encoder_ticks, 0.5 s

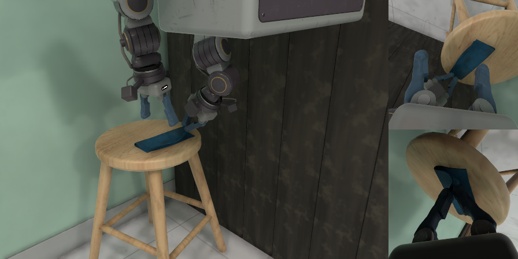R joints 92 -7 22 116 33 61 -64, 320 -114 487, 62 11 -78, -78 8 -62, 1. L joints 109 -2 45 117 32 5 -61, 270 17 559, 3 -18 -98, 99 16 0, 72. Torso joints 217. Base. Camera -298 426 808, 69 -62 -38, -68 -73 -3
3096,1970,2300,3370,2421,2738,1319,1,3293,2024,2559,3376,2414,2110,1353,72,217,0,0,2048

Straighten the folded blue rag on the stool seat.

3096,1970,2300,3370,2421,2738,1319,0,3293,2025,2559,3375,2414,2110,1353,72,217,0,0,2048
